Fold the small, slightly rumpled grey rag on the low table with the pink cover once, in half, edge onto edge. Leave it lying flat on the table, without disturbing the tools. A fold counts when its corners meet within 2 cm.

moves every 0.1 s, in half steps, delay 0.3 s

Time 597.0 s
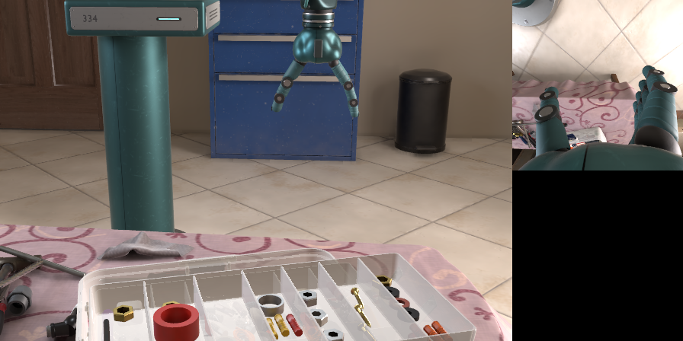C518 R526569556500600500600500493126t500424645i535574647m512574647r488574647l465574647

hold
R485504490500506500500t500503500i500496500m500496500r500496500l500496500
R466508475500518500500t500507500i500493500m500493500r500493500l500493500
R451512465500526500500t500510500i500491500m500491500r500491500l500491500
R448512463500526497500t500510499i500490499m500490499r500490499l500490499
R448514463500526497500t500509499i500490499m500490499r500490499l500490499
R446516462500528500500t500508500i500490500m500490500r500490500l500490500
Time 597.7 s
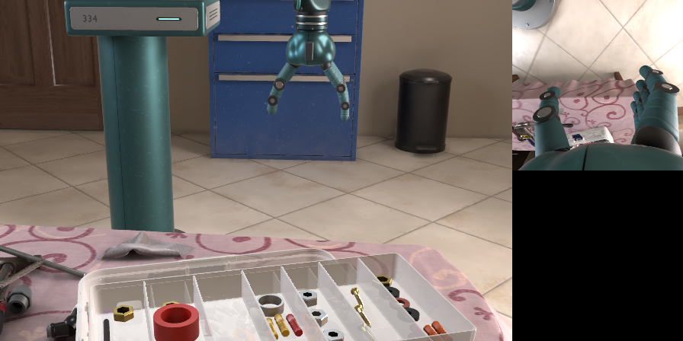C518 R521570552500600500599500484121t500429645i535568647m512568647r488568647l465568647

R447518464500528500500t500507499i500490500m500490500r500490500l500490500
R446518462498528499500t500507499i500489500m500489500r500489500l500489500
R445518460498528499500t500507499i500488500m500488500r500488500l500488500
R443520459498528499500t500508500i500488500m500488500r500488500l500488500
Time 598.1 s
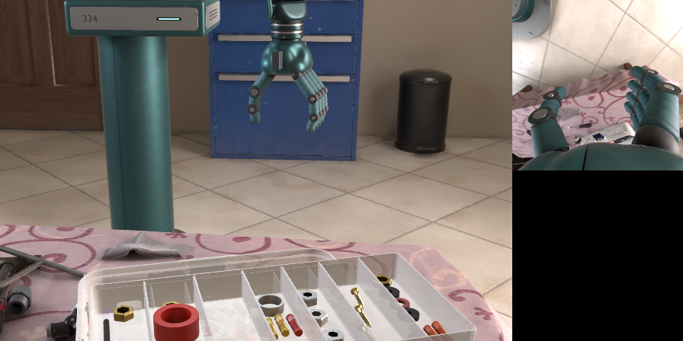C518 R508574543501600500593499462096t500440645i535554647m512554647r488554647l465554647

R440522459498530499500t500509500i500488500m500488500r500488500l500488500
R442522458498530499500t500510500i500489500m500489500r500489500l500489500
R443522459500530500500t500511500i500489500m500489500r500489500l500489500
R440526459500532500500t500511500i500488500m500488500r500488500l500488500
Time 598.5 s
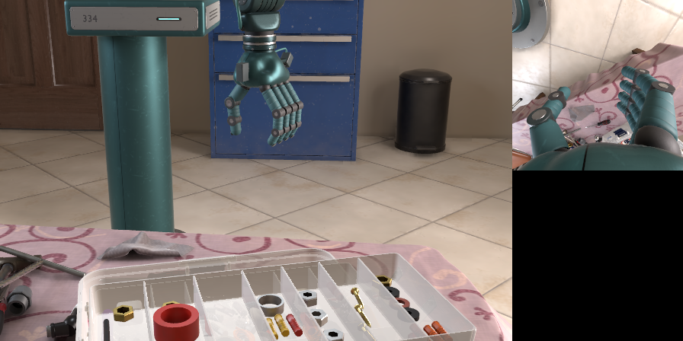C518 R495578534502600499582497443075t500447645i535539646m512539646r488539646l465539646

R442526461498530499500t500511500i500488500m500488500r500488500l500488500
R442526458498530499500t500511500i500488500m500488500r500488500l500488500
R443528459498530499500t500512500i500489500m500489500r500489500l500489500
R445528460497528500500t500512500i500495500m500495500r500495500l500495500
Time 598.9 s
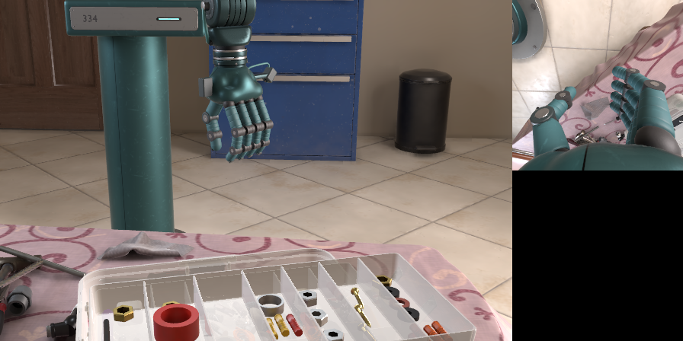C518 R483584525502600498567497426050t500457645i535526647m512526647r488526647l465526647

R446528462497526500500t500512500i500495500m500495500r500495500l500495500
R448530463498526499500t500513500
R448530463498528499500t500513500i500498500m500498500r500498500l500498500
R451530465500526500500t500504499i500498500m500498500r500498500l500498500
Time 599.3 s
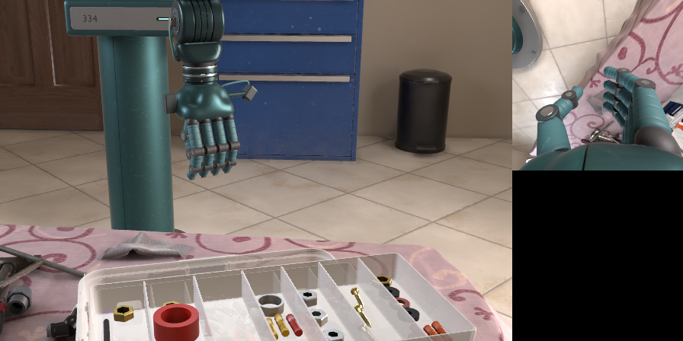C518 R471590517502600496549496413029t500469645i535517647m512517647r488517647l465517647

R452532467499524502500t500511495i500495498m500495498r500495498l500495498
R454532468497524500500t500503500i500501500m500501500r500501500l500501500
R454532468497524500500t500502500i500501500m500501500r500501500l500501500
R457530470498522499500t500507498i500498499m500498499r500498499l500498499
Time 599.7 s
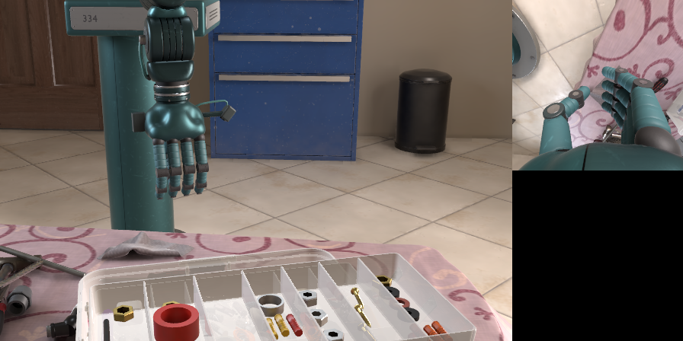C518 R461596510502600496533496406018t500478644i535514647m512514647r488514647l465514647

R457532470498522499500t500499501i500501501m500501501r500501501l500501501
R458532469499522502500t500499500i500501500m500501500r500501500l500501500
R471524479499516502500t500504499i500499500m500499500r500499500l500499500
R486510491t500500501i500501500m500501500r500501500l500501500
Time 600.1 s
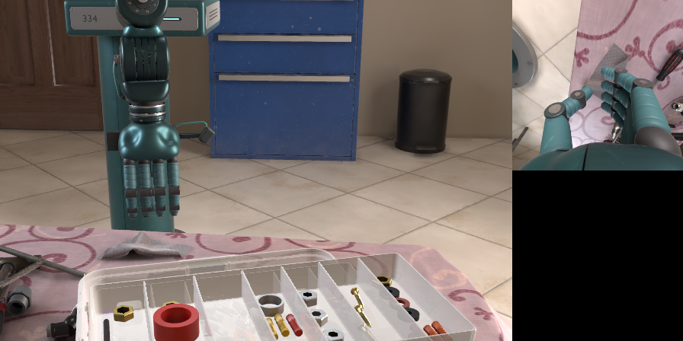C518 R450603502501600494514494401011t500484643i535513646m512513646r488513646l465513646

Rt500501500i500500501m500500501r500500501l500500501
Rt500504499i500499500m500499500r500499500l500499500
Rt500500501i500501500m500501500r500501500l500501500
R500508500
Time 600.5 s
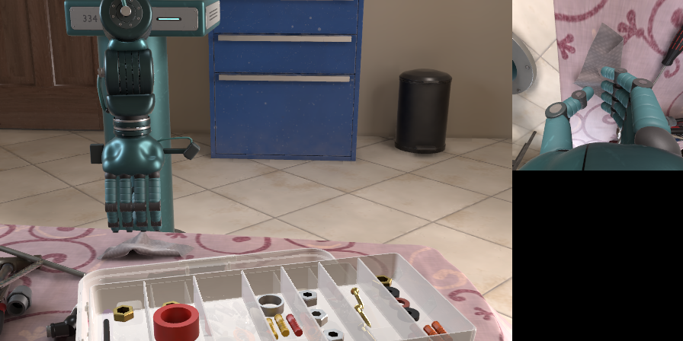C518 R446606499500600494507494400011t500484643i535513646m512513646r488513646l465513646

R497524497500498500500
R497532497
R497530497500498500500
R498524499
R498518499
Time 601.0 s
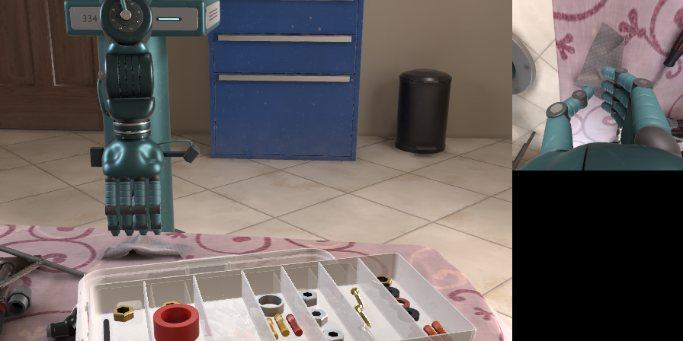C518 R446610499500600494508494401013t500484644i535514646m512514646r488514646l465514646

R498512499
R498508499
hold
R500504500t500499500
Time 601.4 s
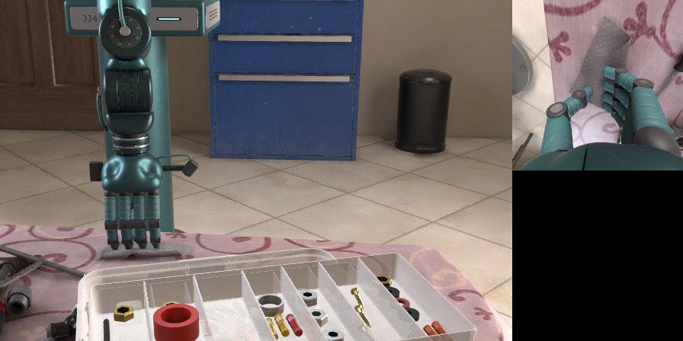C518 R445614499500600494509494401013t500483644i535514646m512514646r488514646l465514646

hold
hold
Rt500499501
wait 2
Rt500496501i500503500m500503500r500503500l500503500
R500504497t500491501i500506500m500506500r500506500l500506500
R500504497500498500500t500486501i500509500m500509500r500509500l500509500
R500504497t500482500i500511500m500511500r500511500l500511500
R500504497501500498500t500478500i500512500m500512500r500512500l500512500
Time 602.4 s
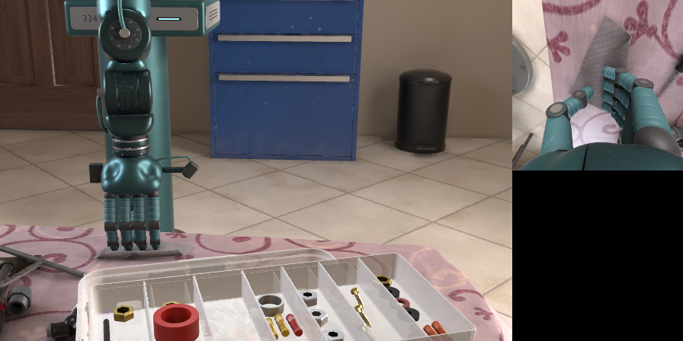C518 R445614499500600494509494401015t500483644i535516646m512516646r488516646l465516646

R500504497t500475499i500512500m500512500r500512500l500512500
R500504497502500501500t500473498i500512500m500512500r500512500l500512500
R500504497t500473497i500512500m500512500r500512500l500512500
R500504497t500474497i500512500m500512500r500512500l500512500
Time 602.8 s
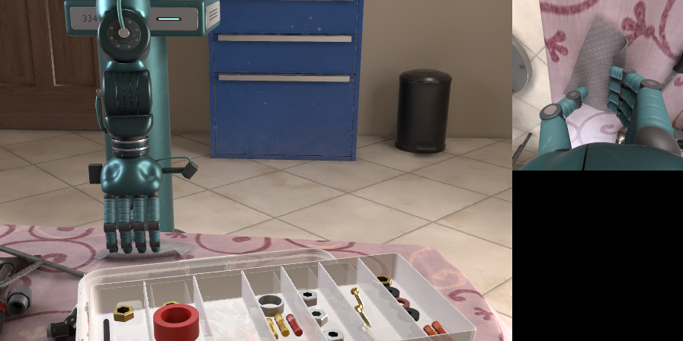C518 R445614497501600495509495401041t500469644i535528647m512528647r488528647l465528647

R500502497t500477496i500512500m500512500r500512500l500512500
R501502496500500500500t500479496i500511500m500511500r500514500l500511500
R501502496t500492500i500511500m500511500r500512500l500511500
R501504496501500498500t500501503i500511500m500511500r500511500l500511500
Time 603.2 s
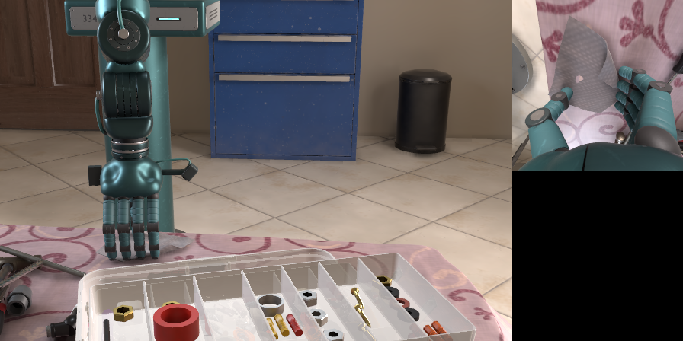C518 R445615497500600496509496401081t500443642i535543647m512543647r488542647l465543647

R501504496t500506504i500508500m500508500l500508500
R499506494502500501500t500508504m500505500
R501506493t500509504l500502500
R501504493t500509504i500501500
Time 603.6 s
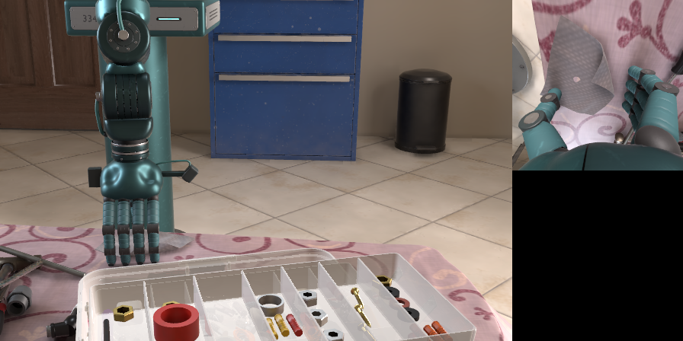C518 R446615496501600496509496401106t500431641i535555647m512554647r488556647l465555647

R501504493t500510503
R501504493t500510503
R499506492498500499500t500511503
R499504492
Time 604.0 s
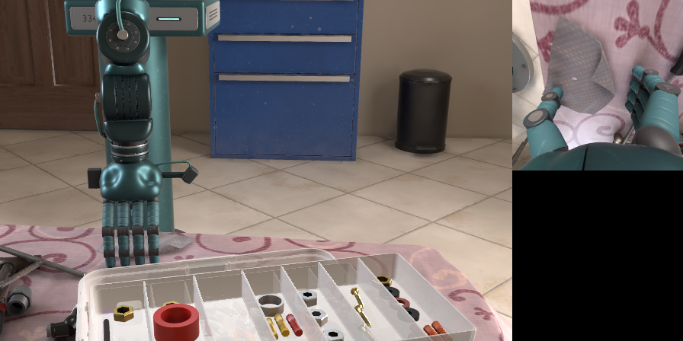C518 R446615495500600498509498400107t500434643i535559647m512559647r488559647l465559647

R499504494t500510502
R501504496t500510502
R501504496t500509501
R500502497
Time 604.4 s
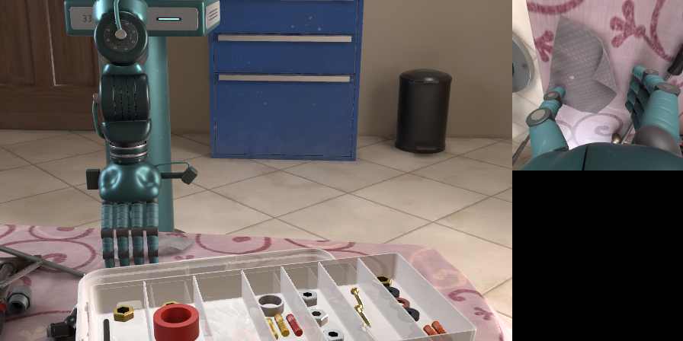C518 R446615494500600499509499400104t500437645i535559647m512559647r488559647l465559647

R500490500
R499478502
R499464507t500499500
R500460510t500495499
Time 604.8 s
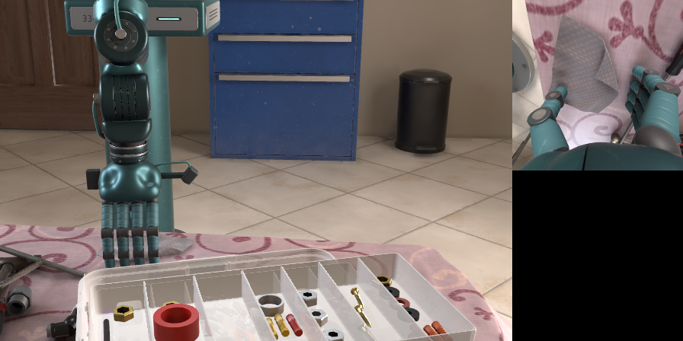C518 R446615493500600499509499400101t500440645i535559647m512559647r488559647l465559647

R501472506t500494499
hold
hold
Rt500500499
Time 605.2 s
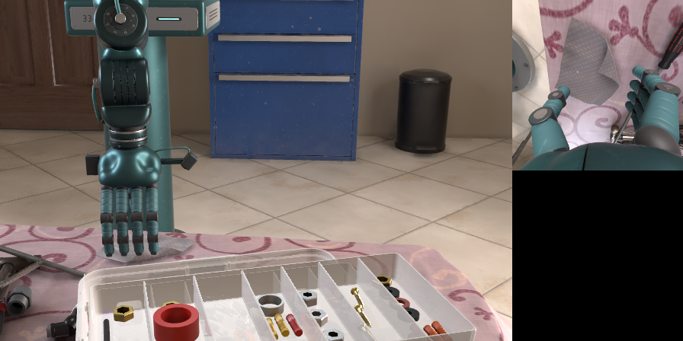C518 R446607495501600497509497400099t500442645i535559647m512559647r488559647l465559647

R502500501500498500500t500504500i500497500m500497500r500497500l500497500
R503500503500494500500t500507500i500494500m500494500r500493500l500494500
R505498504500492500500t500510500i500491500m500491500r500490500l500491500
R505498504500492500500t500509500i500489500m500489500r500489500l500489500
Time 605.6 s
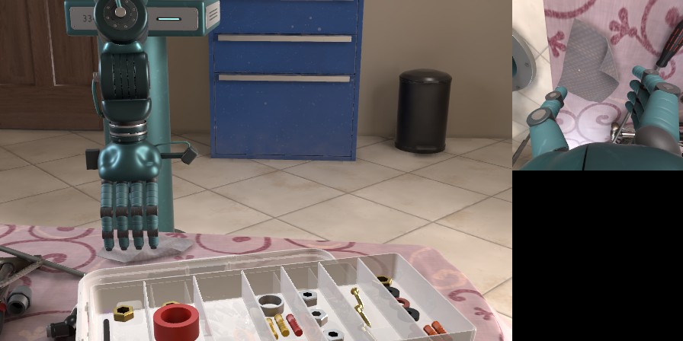C518 R446607495501600498510498401100t500441645i535559647m512559647r488559647l465559647

R505500504499492502500t500507500i500489500m500489500r500489500l500489500
R505500504499492502500t500506500i500489500m500489500r500489500l500489500
R505500504498492499500t500506500i500489500m500489500r500489500l500489500
R505500504498490499500t500507500i500488500m500488500r500488500l500488500
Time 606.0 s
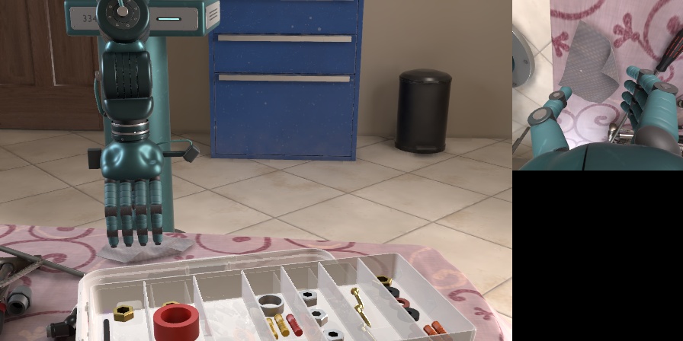C518 R447607496500600497516497401080t500449645i535547647m512547647r488546647l465547647

R506500505500490500500t500508500i500488500m500488500r500488500l500488500
R507500503500490500500t500509500i500488500m500488500r500488500l500488500
R505500504500490500500t500510500i500488500m500488500r500488500l500488500
R505500504498490499500t500511500i500489500m500489500r500493500l500489500
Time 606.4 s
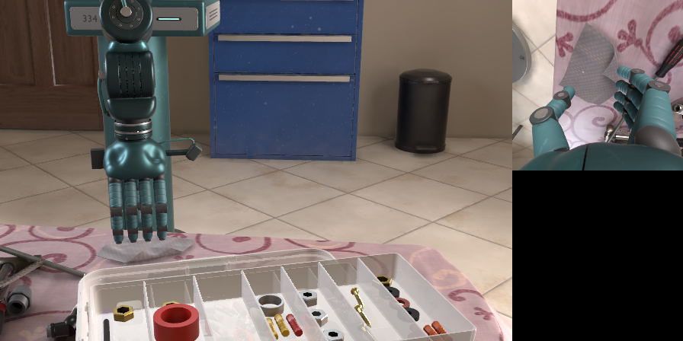C518 R448607497501600496522496403063t500453645i535535647m512535647r488534647l465535647

R506502505498490499500t500512500i500494500m500494500r500494500l500494500
R506504505500490500500t500512500i500496500m500496500r500496500l500496500
R506504505500490500500t500513500
R506504505498490499500t500503499i500498499m500497499l500498499
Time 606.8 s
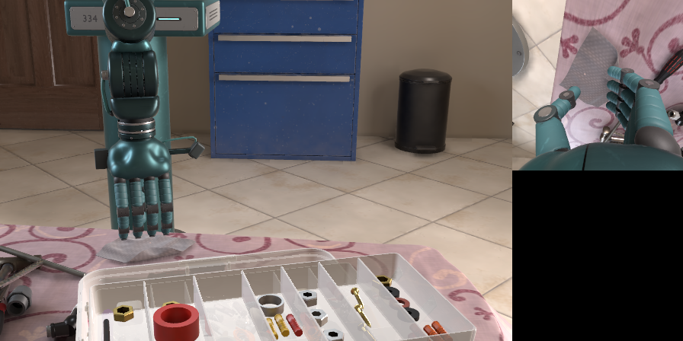C518 R449607498502600496530496405038t500465645i535521647m512521647r488522647l465521647

R506506505498490499500t500511496i500495498m500495498r500495498l500495498
R507506503500490500500t500503500i500499500m500499500r500499500l500499500
R504504501500492500500t500505500
R502502501t500501501
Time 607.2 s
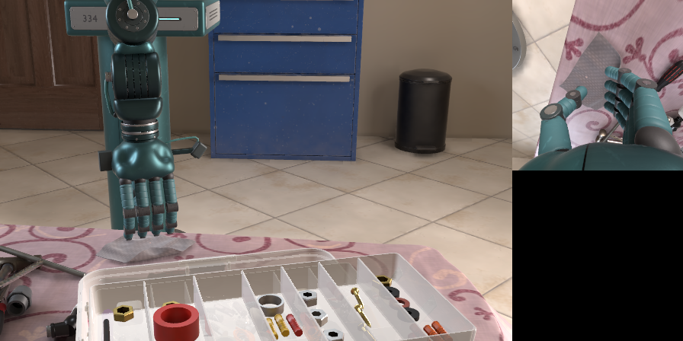C518 R451608499502600495537495407026t500474644i535518646m512517646r488518647l465518646

Rt500507498i500498499m500498499r500497499l500498499
R500500500t500502500i500501500m500501500r500501500l500501500
R500502500r500501500
R503512500
